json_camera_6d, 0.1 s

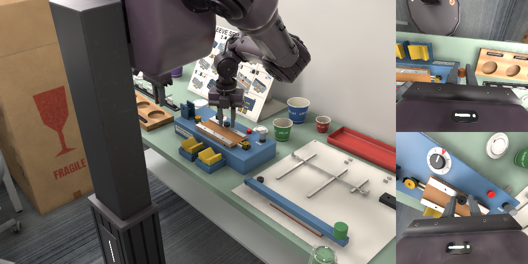R 97 -31 1362, 5 85 52, 97 8 -23, 30. L -132 -106 1406, 6 85 52, -64 -37 68, 17. Base. Camera 779, -6 -85 -52
{"right": {"position": [0.097, -0.031, 1.362], "rotation": [0.235, -0.519, 0.822, 0.971, 0.079, -0.227], "gripper": 0.030}, "left": {"position": [-0.132, -0.106, 1.406], "rotation": [-0.770, 0.367, -0.522, -0.636, -0.368, 0.678], "gripper": 0.017}, "base": [0.000, 0.000, 0.000]}

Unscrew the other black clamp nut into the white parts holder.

{"right": {"position": [0.097, -0.030, 1.362], "rotation": [0.636, -0.433, 0.639, 0.770, 0.298, -0.565], "gripper": 0.030}, "left": {"position": [-0.132, -0.106, 1.407], "rotation": [-0.770, 0.368, -0.522, -0.636, -0.369, 0.678], "gripper": 0.000}, "base": [0.000, 0.000, 0.000]}
